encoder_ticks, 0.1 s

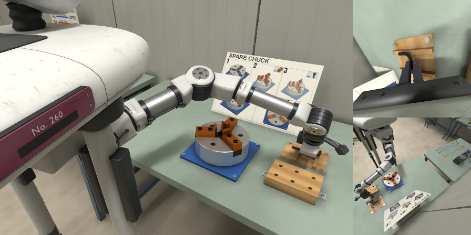R joints 29 103 111 70 102 73 1, 644 -583 884, 48 -13 -87, -84 22 -50, 7. Torso joints 608. Base. Camera -150 -406 1463, 79 33 -52, 36 -93 -4
2382,3218,3308,2848,3203,2874,2064,7,608,0,0,2048

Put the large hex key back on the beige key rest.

2381,3213,3311,2852,3208,2870,2059,0,608,0,0,2048
